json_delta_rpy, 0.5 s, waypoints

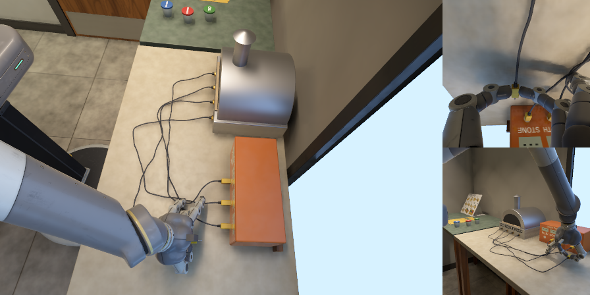R 665 -227 31, 30 10 -95, -14 99 6, 11, tips 0 -20 158, 30 107 169, 0 15 160, -30 111 168. Camera 699 -285 738, 1 46 -89, 99 15 9

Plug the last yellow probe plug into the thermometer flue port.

{"arm": {"position": {"x": 0.2, "y": 0.3, "z": 11.5}, "grip": 0.00, "thumb": {"thumb_x": 0.0, "thumb_y": 4.0, "thumb_z": -2.1}, "index": {"index_x": 0.0, "index_y": -2.3, "index_z": 2.2}, "middle": {"middle_x": 0.0, "middle_y": -6.0, "middle_z": -3.0}, "ring": {"ring_x": 0.0, "ring_y": 3.0, "ring_z": -2.0}}}
